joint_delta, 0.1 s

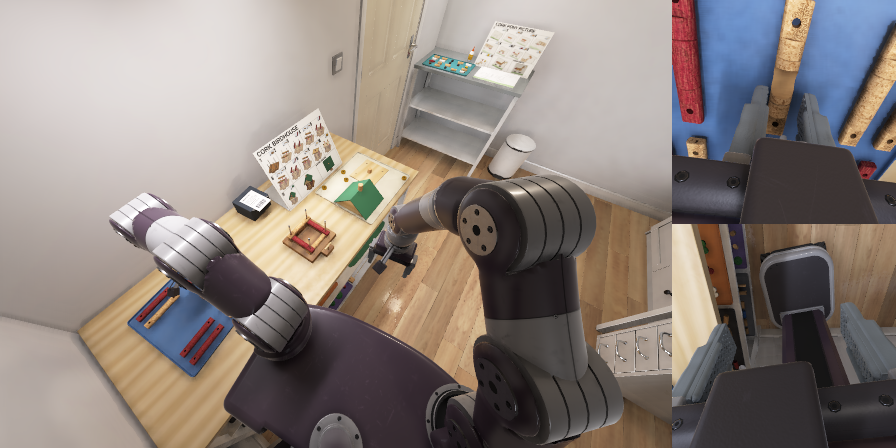R joints -37 24 16 109 0 31 37, 348 34 251, 0 0 -100, 0 -100 0, 94. L joints 85 51 37 73 0 19 -88, 100 596 49, 0 0 -100, -5 -100 0, 28. Torso joints 874. Base. Head 26 55. Camera 6 36 889, 52 25 -82, 44 -90 0

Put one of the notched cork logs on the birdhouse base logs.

L500507499495500499497500 B500500500
